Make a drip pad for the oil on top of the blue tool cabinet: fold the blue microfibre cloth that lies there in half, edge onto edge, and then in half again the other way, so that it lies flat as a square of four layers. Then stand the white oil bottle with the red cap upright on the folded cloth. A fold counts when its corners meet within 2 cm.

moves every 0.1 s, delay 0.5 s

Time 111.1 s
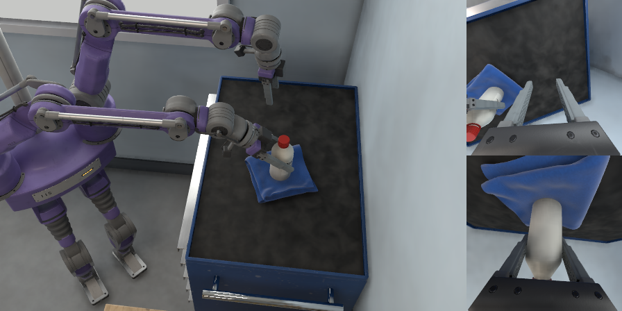C553 R537764445577564499501500600058e386717449 L526748492513598514531483593050e415686500

hold
hold
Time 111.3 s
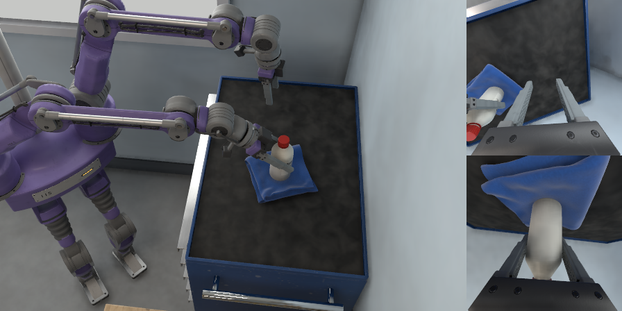C553 R537764445577564499501500600058e386717449 L526748492513598514531483593050e415686500

hold
R495495500
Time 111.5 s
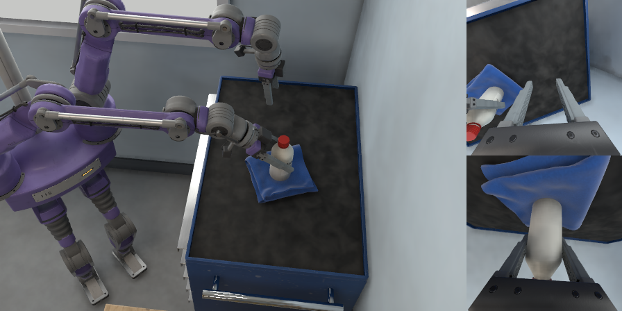C553 R537764445577564499501500600059e386717449 L526748492513598514531483593050e415686500

R485487500
R475478501
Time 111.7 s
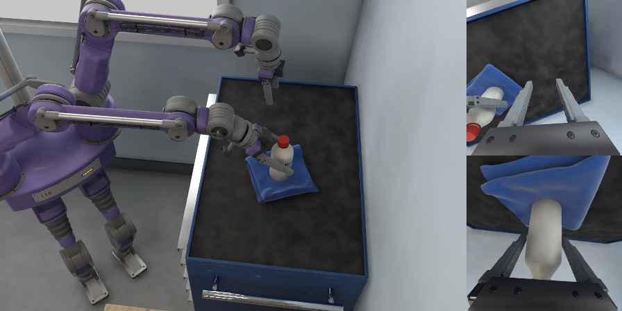C553 R537764445577564499501500600079e386717449 L526748492513598514531483593050e415686500

R468471501
R467468501
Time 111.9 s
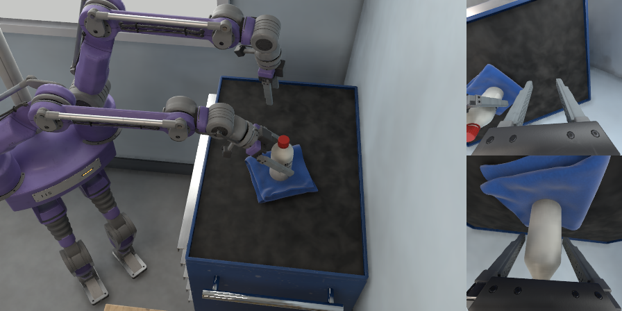C553 R537764445577564499501500600079e386717449 L526748492513598514531483593050e415686500

R469469500
R474472500
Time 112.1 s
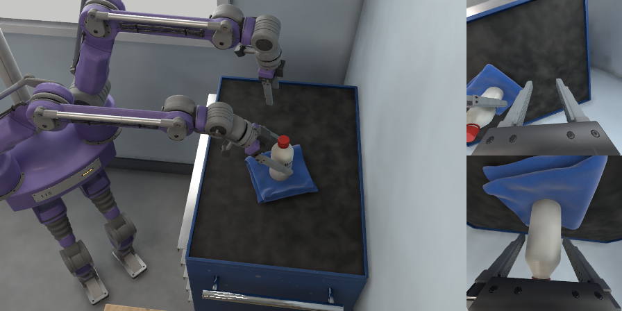C553 R534762445577564499501500600079e383713448 L526748492513598514531483593050e415686500

R478475501
R485482501
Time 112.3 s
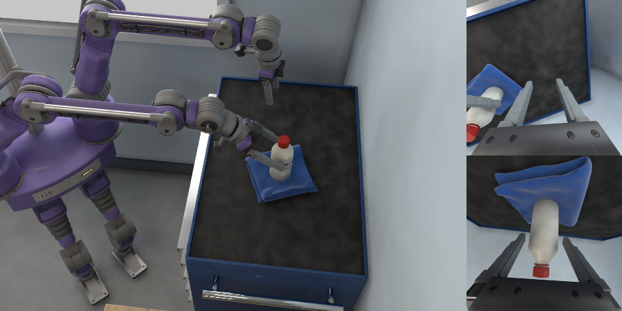C553 R527755445577564499501500600079e376705448 L526748492513598514531483593050e415686500

R494492500
hold
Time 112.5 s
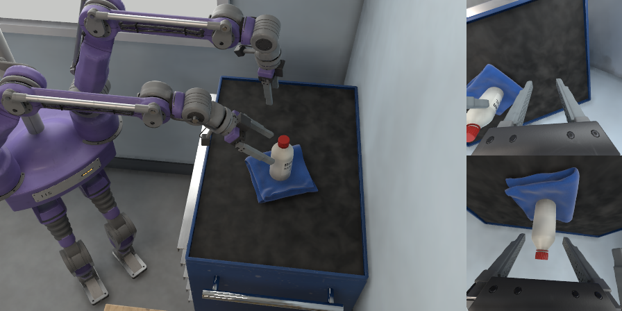C553 R519746445577564499501500600079e369699448 L526748492513598514531483593050e415686500

hold
R500500500
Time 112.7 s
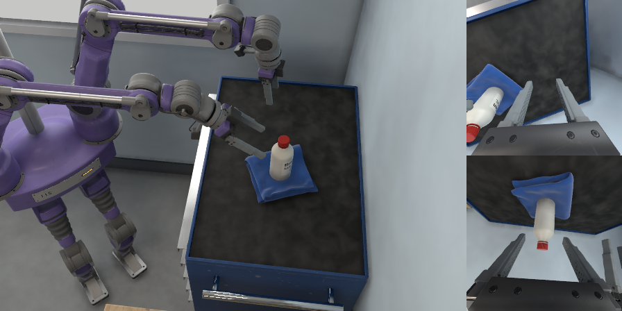C553 R515742445577564499501500600079e363695448 L526748492513598514531483593050e415686500

hold
hold
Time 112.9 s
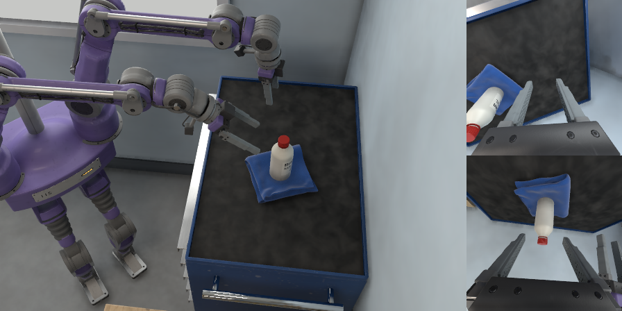C553 R513740445577564499501500600079e362694448 L525748492513598514531483593050e415686500

hold
hold
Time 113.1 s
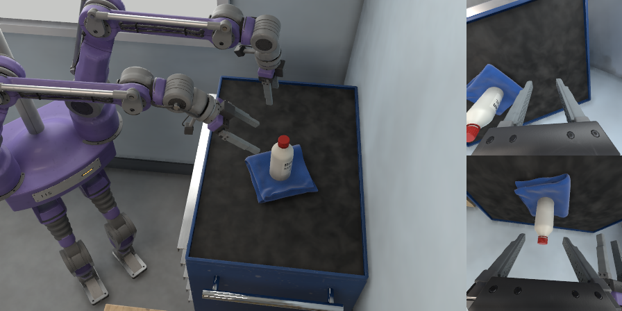C553 R514740445577564499501500600079e362694448 L526748492513598514531483593050e415686500

hold
hold
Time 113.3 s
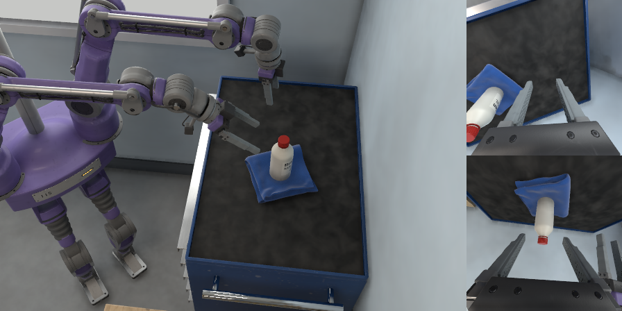C553 R513740445577564499501500600079e362694448 L526748492513598514531483593050e415686500

hold
hold
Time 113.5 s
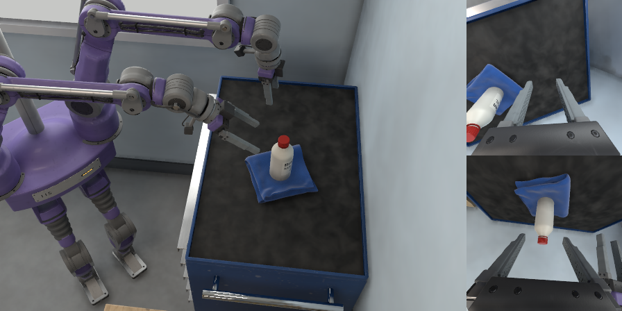C553 R513740445577564499501500600079e362694448 L526748492513598514531483593050e415686500

hold
hold
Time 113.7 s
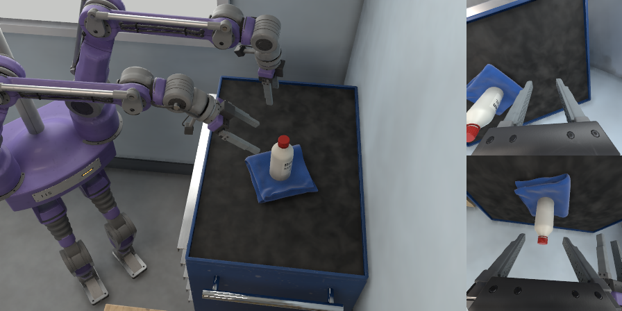C553 R514740445577564499501500600079e362694448 L526748492513598514531483593050e415686500

hold
hold
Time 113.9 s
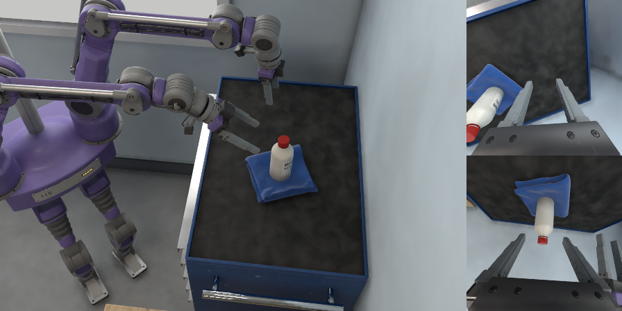C553 R513740445577564499501500600079e362694448 L526748492513598514531483593050e415686500

hold
hold
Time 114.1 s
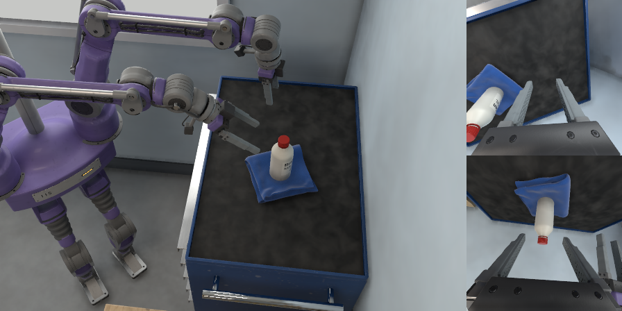C553 R513740445577564499501500600079e362694448 L526748492513598514531483593050e415686500

done
